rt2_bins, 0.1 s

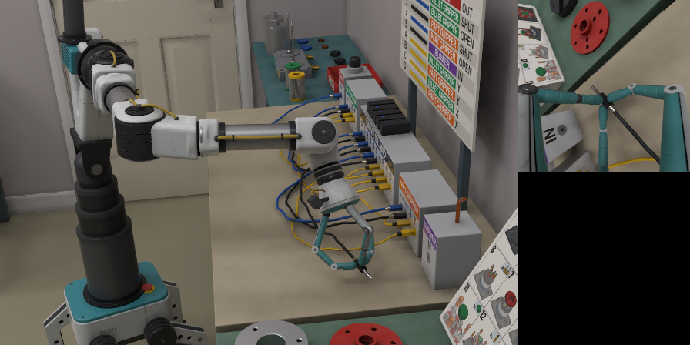R 374 -870 30, 3 -59 -80, -4 80 -59, 10, tips 0 -8 164, 13 6 166, -11 5 166. Base. Camera -253 -1905 877, 33 83 -45, 91 -40 -6

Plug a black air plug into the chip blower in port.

0 135 129 129 127 127 141 255 128 127 129 128 128 128 128 128 128 128 128 128
